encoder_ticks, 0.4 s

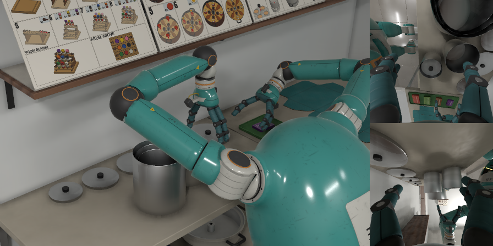R joints 72 100 -53 99 -25 66 0, 470 -279 120, 0 82 -57, -100 0 0, 119, tips 0 -69 146, 12 67 147, -12 67 147. L joints 136 55 -69 114 -58 96 92, 366 46 232, -8 0 -100, 100 0 -8, 126, tips 0 75 146, 12 -74 147, -12 -73 147. Torso joints 363. Base. Camera -751 1185 1110, 64 -60 -47, -68 -73 1
2863,3188,1444,3172,1768,2800,2053,119,0,-69,146,12,67,147,-12,67,147,3592,2673,1258,3341,1385,3145,3099,126,0,75,146,12,-74,147,-12,-73,147,363,0,0,2048

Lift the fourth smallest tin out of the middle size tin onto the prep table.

2863,3188,1444,3172,1769,2800,2053,118,0,-68,146,12,67,147,-12,67,147,3596,2619,1248,3319,1370,3129,3124,99,0,59,145,12,-55,146,-12,-54,146,363,0,0,2048
